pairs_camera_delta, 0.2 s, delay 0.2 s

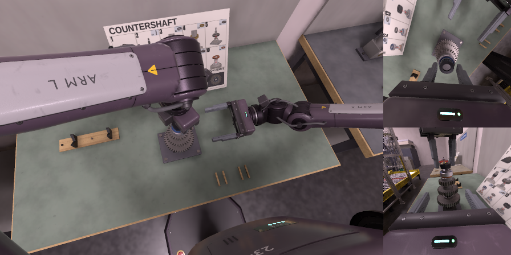R 65 -11 607, -98 20 -4, -20 -92 33, 90. L -38 -11 537, -5 35 94, 62 75 -25, 47. Base. Camera 1577, 5 -35 -94

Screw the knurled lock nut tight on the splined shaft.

R: position x=+0 y=+0 z=+0 rotation rx=+0.1 ry=+0.1 rz=+0.0 | L: position x=+1 y=+0 z=+0 rotation rx=+2.0 ry=-16.2 rz=-43.2 | base forward=+0 left=+0 turn_left=+0.0
